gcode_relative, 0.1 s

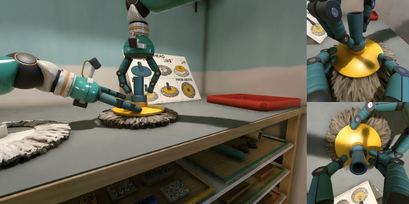R 561 -264 89, 0 1 -100, 61 80 1, 50, tips 0 -34 145, 12 33 146, -12 33 146. L 558 -223 47, 0 -93 -36, -100 3 -9, 99, tips 0 59 146, 12 -57 147, -12 -58 147. Base. Camera 165 -51 111, 82 -55 -14, -56 -83 0

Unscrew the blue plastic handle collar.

T1 G91 G1 X0.0 Y0.0 Z0.0 A0.0 B0.0 C0.0 S47.6
T1 M100 (thumb) 0.0 3.3 0.0
T1 M100 (index) 0.0 -3.1 0.1
T1 M100 (middle) 0.0 -3.1 0.1
T2 G91 G1 X0.0 Y0.0 Z0.0 A0.0 B0.0 C0.0 S102.0
